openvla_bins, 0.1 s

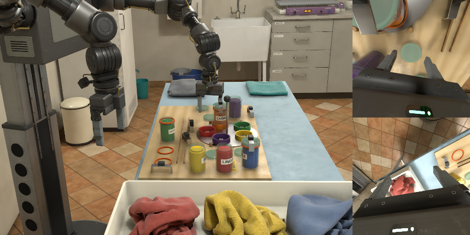R -180 42 1173, 4 93 36, 35 -35 87, 110. L 142 -31 1793, 3 93 36, -96 -7 27, 72. Base. Camera 1522, -4 -93 -36

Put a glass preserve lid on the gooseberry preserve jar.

128 128 128 128 128 128 255 128 132 129 128 128 128 168 128 128 128
